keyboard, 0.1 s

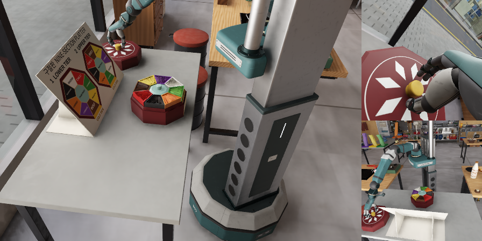R -305 706 1378, 2 100 1, -90 1 44, 51, tips 15 15 124, 24 81 125, 6 83 125. Base. Camera 793, 2 67 75, 100 -3 0

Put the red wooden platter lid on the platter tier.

> f3 x5 thumb 0 1 0 index 0 -3 0 middle 0 -1 0
